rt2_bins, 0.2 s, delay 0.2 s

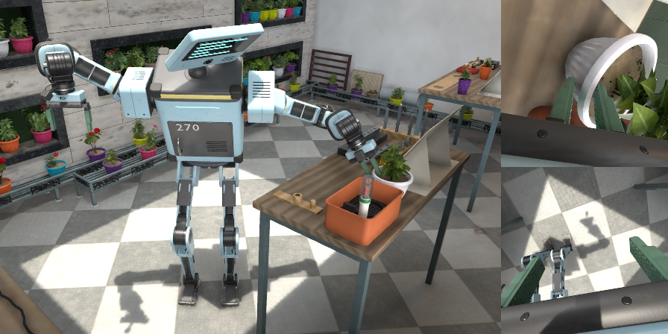R 418 -387 306, 0 0 -100, 0 -100 0, 110. L 283 685 90, 26 54 -80, 34 73 60, 25. Base. Camera 1705 228 807, -90 -1 -44, -2 100 1

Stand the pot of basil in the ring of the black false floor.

0 128 128 128 128 128 128 0 128 128 128 128 128 128 255 128 128 128
